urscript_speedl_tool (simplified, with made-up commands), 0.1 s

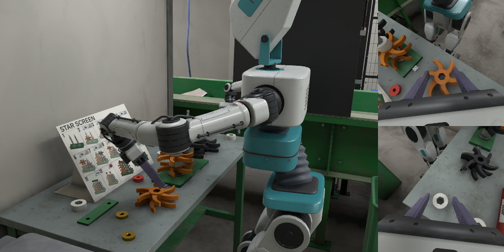R 235 588 1950, -2 82 -57, -100 1 5, 74. L -108 538 1201, 54 82 19, 34 0 -94, 76. Base. Camera 630, 0 27 96, 100 -1 0

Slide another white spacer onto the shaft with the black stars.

right: speedl(in_tool([-0.031, -0.002, 0.042, 0.00, 0.00, 0.00]), a=5)
right: rq_move(107)
left: speedl(in_tool([0.000, 0.000, 0.000, 0.00, 0.00, 0.00]), a=5)
left: rq_move(103)
set_base([0.000, 0.000, 0.00])
